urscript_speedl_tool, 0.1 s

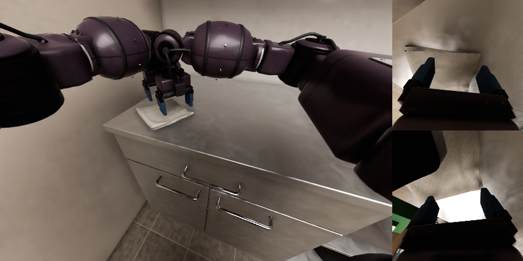R -68 210 411, 1 100 8, 84 -5 54, 88. L -145 210 521, -2 99 12, 83 -5 55, 88. Camera 1165, 0 61 79, 100 0 0

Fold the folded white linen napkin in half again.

speedl(in_tool([0.000, -0.005, -0.025, 0.00, 0.03, 0.00]), a=5) # right
rq_move(16) # right
speedl(in_tool([0.001, -0.008, -0.020, 0.00, 0.00, 0.00]), a=5) # left
rq_move(17) # left
